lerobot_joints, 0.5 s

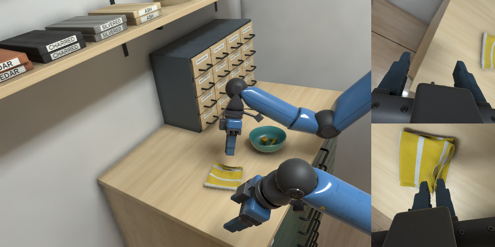R joints 26 33 88 23 -113 -7, 603 -383 982, 26 28 -93, -11 -94 -31, 13. L joints -19 36 89 15 -87 -2, 680 -57 1048, 47 -44 -77, -49 -85 19, 70. Torso joints 677. Camera 790 439 1633, -5 -85 -52, -98 15 -15
{"right_j1.pos": 26.2, "right_j2.pos": 32.8, "right_j3.pos": 88.5, "right_j4.pos": 23.2, "right_j5.pos": -112.8, "right_j6.pos": -6.6, "right_grip.pos": 14, "left_j1.pos": -19.4, "left_j2.pos": 35.9, "left_j3.pos": 88.7, "left_j4.pos": 14.9, "left_j5.pos": -87.1, "left_j6.pos": -2.3, "left_grip.pos": 74, "t1.pos": 676.7}

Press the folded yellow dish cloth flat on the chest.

{"right_j1.pos": 20.5, "right_j2.pos": 32.0, "right_j3.pos": 90.7, "right_j4.pos": 12.8, "right_j5.pos": -112.9, "right_j6.pos": -37.1, "right_grip.pos": 24, "left_j1.pos": -19.4, "left_j2.pos": 36.0, "left_j3.pos": 88.7, "left_j4.pos": 14.9, "left_j5.pos": -87.1, "left_j6.pos": -2.3, "left_grip.pos": 74, "t1.pos": 676.7}
